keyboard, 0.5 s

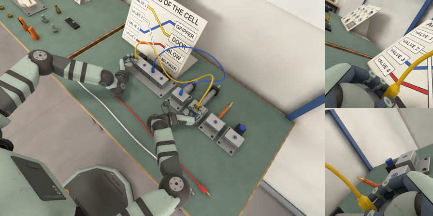R 199 677 352, 60 13 79, 79 0 -61, 9, tips 12 29 104, 21 51 106, 6 51 105, -8 35 53. L -90 680 619, 73 17 66, 67 -2 -74, 8, tips 18 -32 103, 22 -54 106, 10 -53 105, -8 -36 47. Base. Camera 738, 6 89 45, 100 -7 0

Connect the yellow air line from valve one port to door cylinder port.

R> x9 L> f5 x8 thumb -2 1 0 index 0 -2 0 middle 0 1 -1
